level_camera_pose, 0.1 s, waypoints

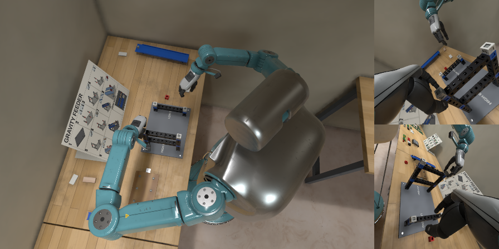R 52 1071 577, 0 100 0, -80 0 -60, 21, tips 15 22 125, 15 73 125, 6 43 74. L -146 1057 374, 1 100 2, -19 3 -98, 21, tips 16 -21 124, 16 -72 126, 6 -43 73. Base. Camera 1282, 4 93 36, 100 -5 0
R513768394500600500420500440021t500500500i500500500m500500500 L463764344501600502481503402021t500500500i500500500m500500500 B500500500

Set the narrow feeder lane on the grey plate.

R513768394500600500420500440023 L463764344501600502481502402021m500500501
